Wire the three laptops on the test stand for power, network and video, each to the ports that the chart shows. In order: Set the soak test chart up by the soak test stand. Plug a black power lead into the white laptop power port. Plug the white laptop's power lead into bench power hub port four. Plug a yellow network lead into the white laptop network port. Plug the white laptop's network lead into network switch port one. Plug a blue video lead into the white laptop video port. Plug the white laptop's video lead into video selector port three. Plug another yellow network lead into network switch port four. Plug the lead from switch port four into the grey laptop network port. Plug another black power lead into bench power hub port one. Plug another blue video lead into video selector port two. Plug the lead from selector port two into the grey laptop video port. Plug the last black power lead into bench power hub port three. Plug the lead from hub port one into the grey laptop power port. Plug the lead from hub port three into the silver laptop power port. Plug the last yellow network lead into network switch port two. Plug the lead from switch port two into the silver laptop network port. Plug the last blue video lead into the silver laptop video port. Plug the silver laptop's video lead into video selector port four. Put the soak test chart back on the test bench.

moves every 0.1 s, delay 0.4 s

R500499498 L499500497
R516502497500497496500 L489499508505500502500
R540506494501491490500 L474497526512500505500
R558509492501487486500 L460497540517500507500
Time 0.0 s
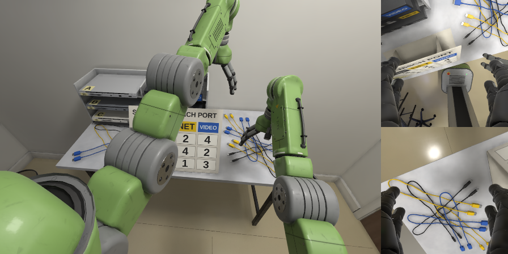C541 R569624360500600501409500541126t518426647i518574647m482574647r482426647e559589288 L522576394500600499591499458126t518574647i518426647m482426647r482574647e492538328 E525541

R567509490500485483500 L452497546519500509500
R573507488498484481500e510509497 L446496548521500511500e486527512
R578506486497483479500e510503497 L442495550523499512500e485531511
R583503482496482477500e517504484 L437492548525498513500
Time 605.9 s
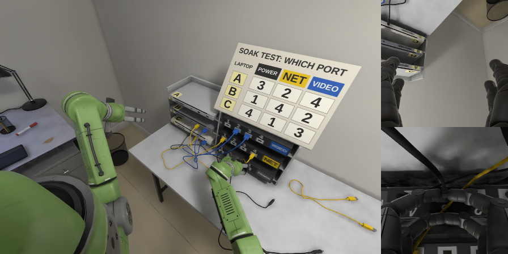C541 R559668374554555564423501564005t519490631i518511631m482505629r482495630e541627259 L431605389507566575400500509126t519574647i518426647m482426647r482574647e448617289 E525541

R504497503
R503497503501500499500
hold
hold
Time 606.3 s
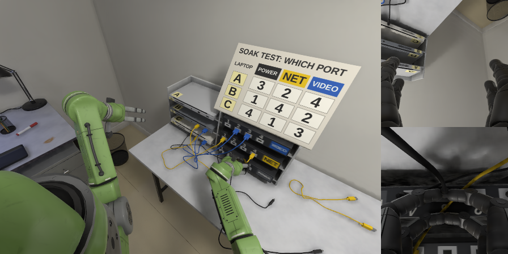C541 R559668375555552565423501564005t519490631i518511631m482505629r482495630e541628259 L431605389507566575400500509126t519574647i518426647m482426647r482574647e448617290 E525541

R504497502
Rt499516489i500474482m500478484r500522484
R503497501503499498500t499518486i500471478m500475480r500525480
R502496500506499496500t499519486i500471477r500526479
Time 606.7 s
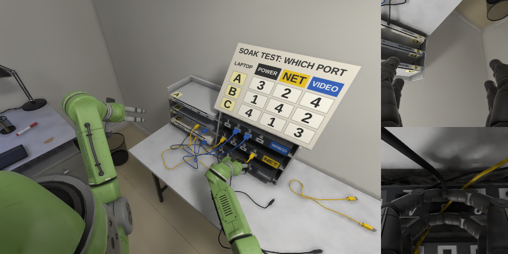C541 R559668375556551565424501564005t519490631i518511631m482505629r482495630e541628259 L431605389507566575400500509126t519574647i518426647m482426647r482574647e448617290 E525541

R502495501507499495500m500474479
R503496502506499495500t500519485
R504496503506500495500
R505496504506500495500
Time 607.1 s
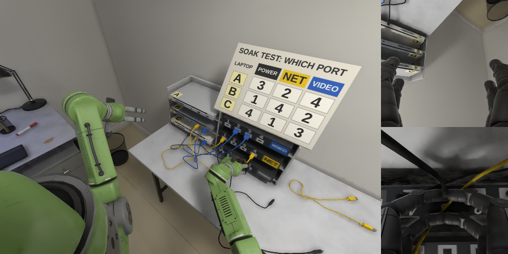C541 R559668375556550566423501564005t519490631i518511631m482505629r482495630e541629258 L431605389507566575400500509126t519574647i518426647m482426647r482574647e448617289 E525541

R506497504506500495500
R506496505507499495500
R506497505507499495500
R506497505506499496500
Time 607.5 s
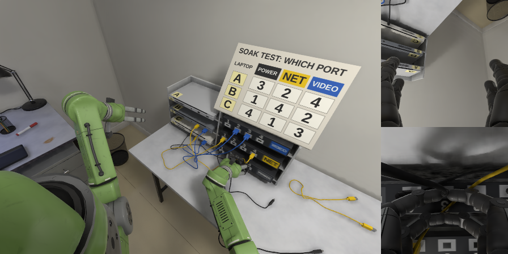C541 R559667375559540570423501564005t519491631i518511631m482505630r482495630e540631257 L431605389507566575400500509126t519574647i518426647m482426647r482574647e448617290 E525541

R505498505504499497500
R506499505
R506498504
hold
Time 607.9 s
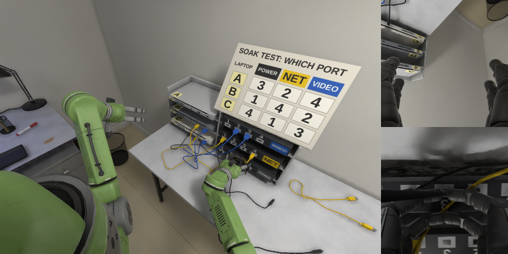C541 R560667376562530573423501564005t519490631i518511631m482505630r482495630e540633257 L431605389507566575400500509126t519574647i518426647m482426647r482574647e448617289 E525541

R505497503
R505496503501500500500
R504497501500500502500
R503498500498500503500
R502498499
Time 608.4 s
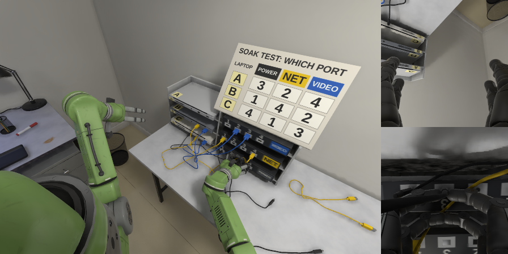C541 R561666377562528573423502564005t519490631i518511631m482505630r482495630e540633257 L431605389507566575400500509126t519574647i518426647m482426647r482574647e448617290 E525541

R502498499
hold
hold
Ri500470477
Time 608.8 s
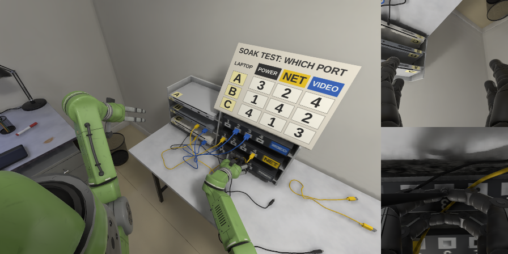C541 R561666376561531573423501564005t519491631i518511631m482505630r482495630e540632257 L431605389507566575400500509126t519574647i518426647m482426647r482574647e448617289 E525541

Rt499514489i500476483m500481485r500520485
Rt499505496i500489493m500495495r500505495
R501499499t500498499i500500498m500506500r500494500
Rt500497500i500501499m500507501r500492501
Rt500497500i500502499r500492501
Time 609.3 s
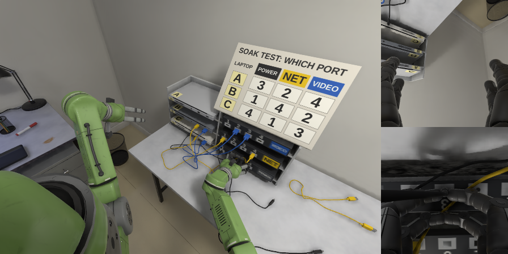C541 R560666376561532572423501564005t519491631i518511632m482505630r482495630e540632257 L431605389507566575400500509126t519574647i518426647m482426647r482574647e448617289 E525541

Rr500494501
R502499499r500496501
hold
hold
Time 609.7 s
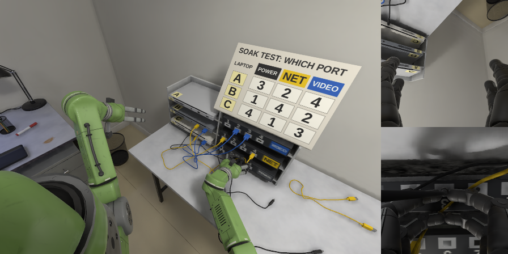C541 R560666376561531572424501564007t519489630i518512631m482509629r482491630e540632257 L431605389507566575400500509126t519574647i518426647m482426647r482574647e448617289 E525541

hold
Rt500499501r500499501
hold
Rr500500501
R501499498i500500501
R499499496
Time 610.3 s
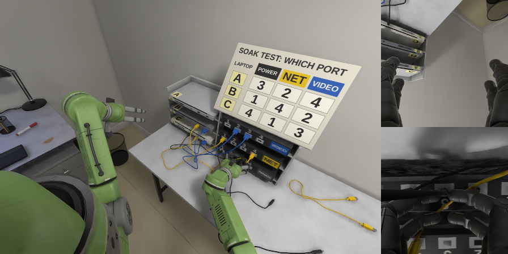C541 R560666376561531572423501564010t518487631i518513630m482512630r482486631e540632257 L431605389507566575400500509126t519574647i518426647m482426647r482574647e448617289 E525541

R496498493
R492497489499499501500i500499500r500501500
R489495485497499502500
R487491482493500506500
R485486481488501510500
R484484481485500513500t500501500
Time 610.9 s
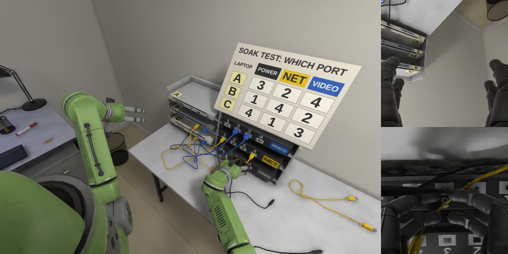C541 R559666374561532573423501564010t518488631i518513631m482512630r482486631e540633255 L431605389507566575400500509126t519574647i518426647m482426647r482574647e448617289 E525541

R484484481484500514500
R487486484486500512500
R491490488489500508500
R496495493494500504500
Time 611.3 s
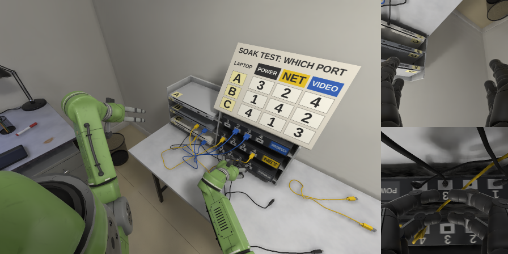C541 R553662367557547568423501564010t518487631i518512631m482512630r482487631e539632251 L431605389507566575400500509126t519574647i518426647m482426647r482574647e448617289 E525541

hold
hold
hold
R496494493 Lt500494500i500506500m500505500r500494500
